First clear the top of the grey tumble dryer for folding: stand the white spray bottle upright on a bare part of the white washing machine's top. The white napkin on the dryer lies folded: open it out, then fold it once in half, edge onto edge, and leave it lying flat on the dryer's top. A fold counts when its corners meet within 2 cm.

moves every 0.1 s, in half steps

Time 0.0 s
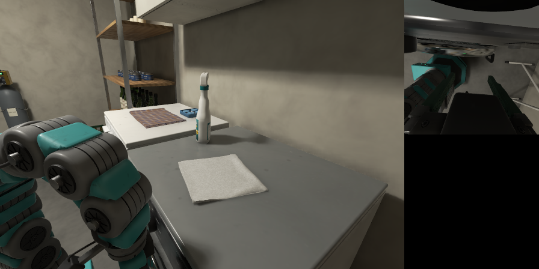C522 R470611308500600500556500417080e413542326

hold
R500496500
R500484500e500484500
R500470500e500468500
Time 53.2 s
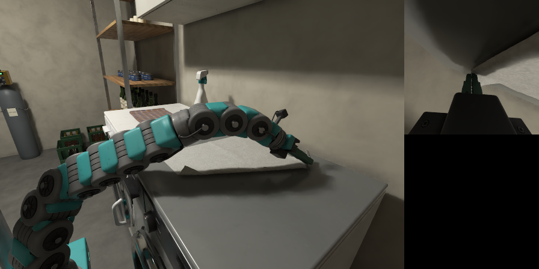C522 R587571377583555513463535586002e471547359

R498498498
hold
hold
hold
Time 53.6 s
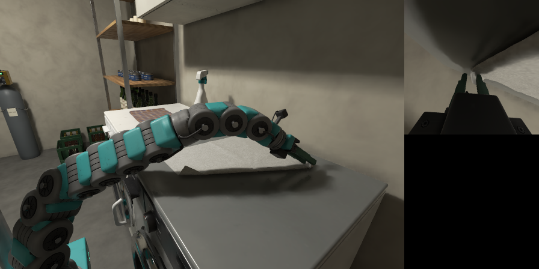C522 R587571377583555513463535586022e470547359

R491484497496496499500
R477458496490492500500
R461444496480482499500
R450452502464468500500
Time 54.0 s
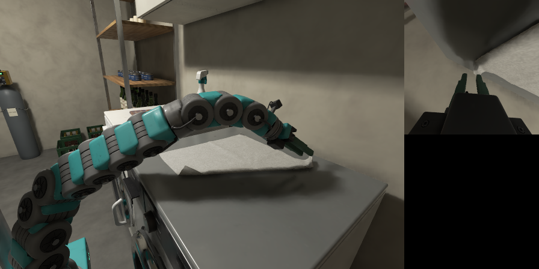C522 R582562376582555515455546577022e467542356

R444468505451460500500
R441474509451456498500
R438484518451452498500
R439492524453450497500
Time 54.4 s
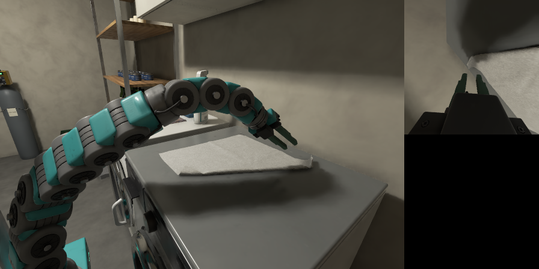C522 R571558379578559519439567543022e459532348

R440498528453450499500
R440498528453452497500
R438500530453450497500
R435498527453450499500
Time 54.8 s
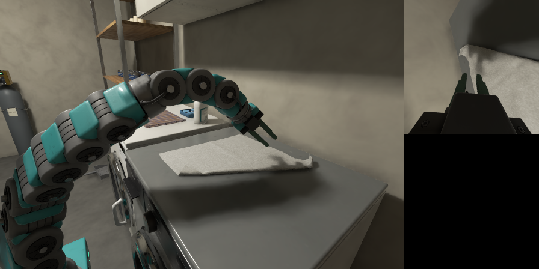C522 R556557386571566524435575487022e452527345

R437496526453452499500
R440498528453452497500
R438502528453450497500
R438502528455448497500
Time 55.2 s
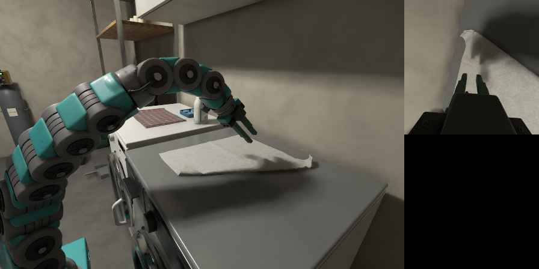C522 R544557391565571525448566446022e446523347

R436506530457446499500
R434512531459446498500
R432514533463444498500
R433516535464442500500
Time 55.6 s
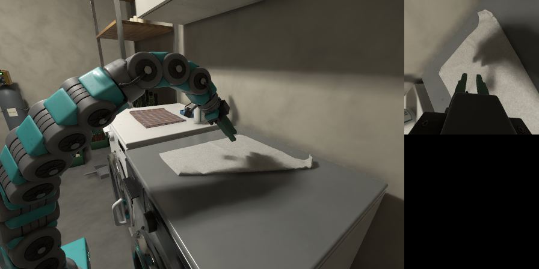C522 R529559399556578527484543411022e441521347

R433516535464442500500
R433516535464442500500
R434516531464442500500
R434518531462444500500
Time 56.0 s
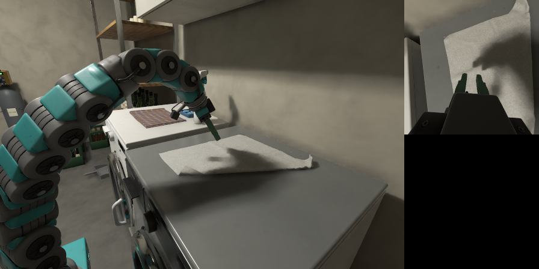C522 R516563405546584527520520404022e438519350

R440514530465450499500
R451512524474458500500
R468508513482472501500
R485502505492488501500
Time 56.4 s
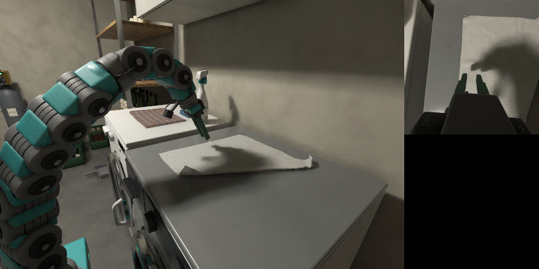C522 R506565411539589522549500413022e435518355

hold
hold
R500500498
hold
